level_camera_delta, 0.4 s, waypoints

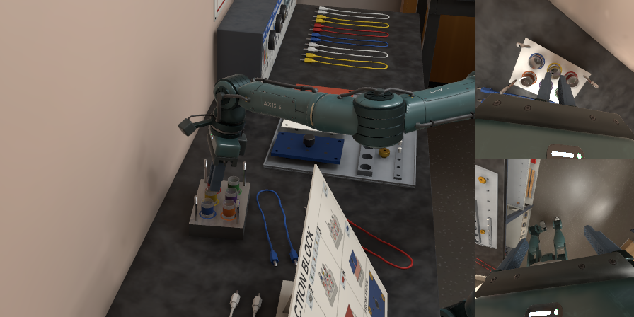R 781 562 1644, 0 100 0, 94 0 35, 110. L -34 809 1222, -17 98 -3, -16 0 99, 15. Base. Camera 889, 1 52 85, 100 -2 0

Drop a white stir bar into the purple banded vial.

R500500500 L502485500500500500500 B500500500
